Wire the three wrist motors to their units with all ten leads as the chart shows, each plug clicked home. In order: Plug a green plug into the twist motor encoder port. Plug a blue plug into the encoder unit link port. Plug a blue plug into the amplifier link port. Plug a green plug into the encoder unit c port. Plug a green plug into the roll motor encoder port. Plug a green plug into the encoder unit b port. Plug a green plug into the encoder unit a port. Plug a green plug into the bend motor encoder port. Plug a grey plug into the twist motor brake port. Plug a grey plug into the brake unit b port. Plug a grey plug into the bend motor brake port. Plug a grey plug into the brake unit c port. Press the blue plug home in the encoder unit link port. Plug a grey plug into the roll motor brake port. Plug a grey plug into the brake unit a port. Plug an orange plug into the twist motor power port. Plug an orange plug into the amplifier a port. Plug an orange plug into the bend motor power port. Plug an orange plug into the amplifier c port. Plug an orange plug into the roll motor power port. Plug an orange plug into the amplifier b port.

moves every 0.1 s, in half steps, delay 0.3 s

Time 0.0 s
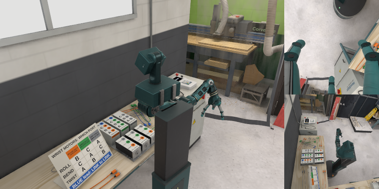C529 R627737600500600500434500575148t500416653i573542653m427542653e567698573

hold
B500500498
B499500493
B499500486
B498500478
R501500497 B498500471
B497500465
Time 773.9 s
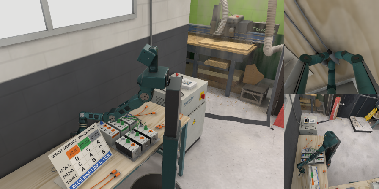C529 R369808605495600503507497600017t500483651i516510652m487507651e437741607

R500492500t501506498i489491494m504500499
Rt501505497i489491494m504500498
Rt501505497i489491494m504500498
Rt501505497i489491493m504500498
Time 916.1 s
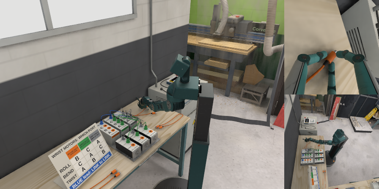C529 R500809746528567569594467494028t500477653i520511652m481511652e525747647

hold
R500504500t500506500i496498500m504498500
Rt500502499i499500500m501499500
R500504500t500506497i494497497m507496496
Rt500511495i489494494m513493493
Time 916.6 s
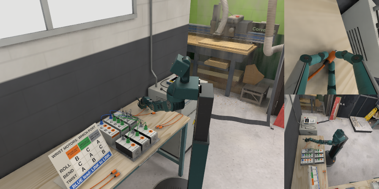C529 R500809746528567568594467494022t500481653i517510652m483510653e525747647

Rt500512494i488493493m514492492
Rt500512494m515492492
hold
Rt500512494m516491491
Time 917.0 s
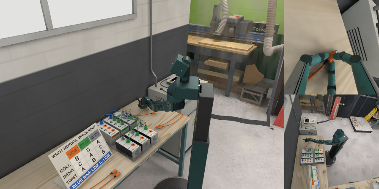C529 R500809746528567568594467494016t500483653i511506650m484509652e525747647

hold
hold
R499496498
R499490498
R499486498t500510495i497499499m514491492
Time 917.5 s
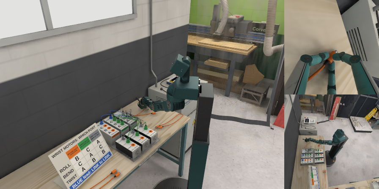C529 R500809746528567569594467494014t500483652i510506648m484509652e525747647

R500484500t500508496i500501501m512492494
R500484500i501501501m512492494
R501484502i501501501m512492494
Rm511492493
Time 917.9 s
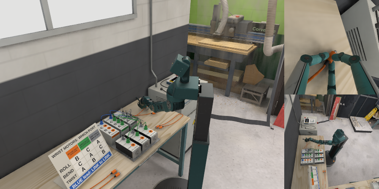C529 R500808746528567568594467494013t500483652i508505648m484509652e525749645

Ri499501500m511492494
Ri499500500m511492494
Ri499500500m511492494
Ri499500500m511491494
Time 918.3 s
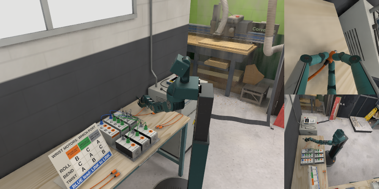C529 R500805746528567568594467494014t500483652i509505649m484509652e525749645

Ri499501500m511491494
Rt499509496i499501500m511491494
R500494500t499509496i499501500m511491494
R500486500t499509496i499501500m511491494e501490497
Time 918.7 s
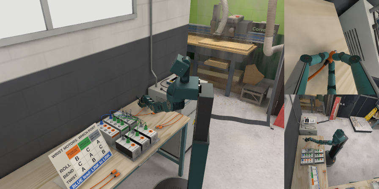C529 R500805746528567568594467494014t500483652i509505649m484509652e525749645

R499474498t499509496i500501500m511491493e499474498
R500462500t499509496i500501500m511491493e499462498
R500454500t499509496i500501500m511490493e501464497
R500454500t499509496i500501500m511490493e501466497
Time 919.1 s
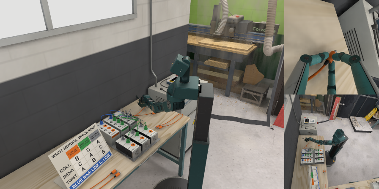C529 R500804746528567568594467494014t500483652i509505649m484509652e525749645

R500458500t499509496i499501500m511490493e501466497
R499464498t499509496i499501500m511490493e501464497
R500462500t499507497i502502502m509492495e501464497
R500462500t499508496i501502501m510491494e501464497
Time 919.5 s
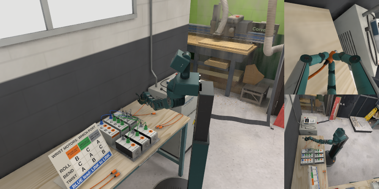C529 R500795746528567569594467494015t500483652i510506649m484509652e525741645

R502462499t499506498i503503502m508492496e501464497
R502464499i499499499m508493496e499462498
R500464500m508493496e499462498
R500462500t500507497m508493496e499462498
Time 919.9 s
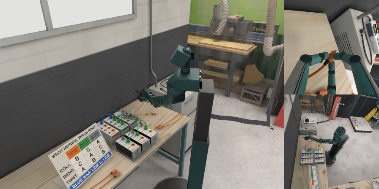C529 R500787746528567569594467494016t500482652i511507650m484509652e525734645

R500462500m507494496e499462498
R500464500m507494496e499462498
R499464498i502501501m507493496e499462498
R499460498t499506497m507493496e499460498
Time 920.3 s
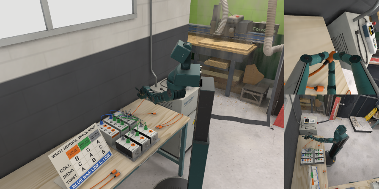C529 R500779746528567569594467494016t500482653i511506650m484509652e525726645

R500458500i499500500m507494496e499458498
R500460500m507494496e500460500
R500460500m508494496e500462500
R500462500i501500500m507493496e499462498
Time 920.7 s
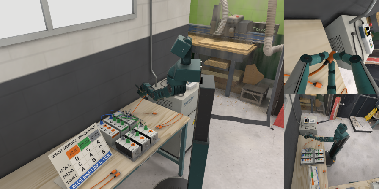C529 R500771746528567568594467494017t500482652i512507650m484509652e525718645

R500462500t499507497m508492495e499462498
R500464500m507493496e500462500
R500472500m507493496e500460500
R500484500i498499499m508493496e498466501
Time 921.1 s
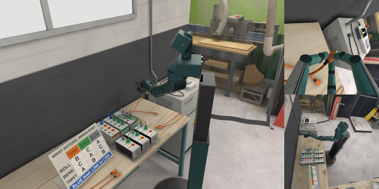C529 R500763746528567568594467494016t500482652i511506650m484509652e525709645

Rm508493496
Ri501500500m507493496
Rm507493496
Rm507493496
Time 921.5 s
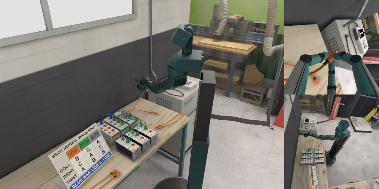C529 R500757746528567569594467494017t500482652i512507650m484509652e525701645

Ri498499499m508493495
Rm508493495
Rt499506497i500500501m507493495
Ri501500501m507493496
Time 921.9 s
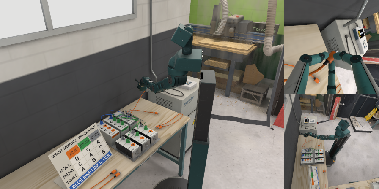C529 R500757746528567569594467494017t500482652i512507650m484509652e525701645

Rm507493496
Rm507493496
Ri500500499m507493496
Rm507493496
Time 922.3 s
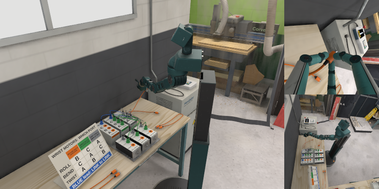C529 R500757746528567569594467494017t500482652i512507650m484509652e525701645

Rm507493497
Rm507493496
Rm507493496
Rm507493496
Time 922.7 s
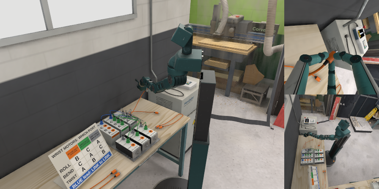C529 R500757746528567569594467494017t500482652i512507650m484509652e525701645

Rm507493496
Rm507493496
Rm507493496
Rm507493496
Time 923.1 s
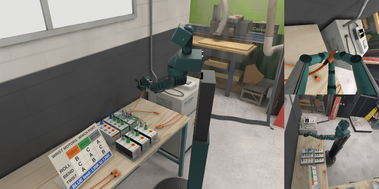C529 R500757746528567569594467494017t500482652i512507650m484509652e525701645

Rm507493496
Rm507493496
Rm507493496
Rm507493496
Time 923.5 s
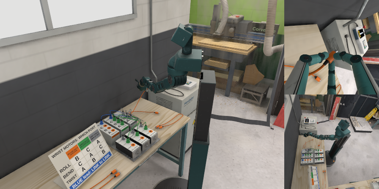C529 R500757746528567569594467494017t500482652i512507650m484509652e525701645

Rm507493496
Rm507493496
Rm507493496
Rm507493496
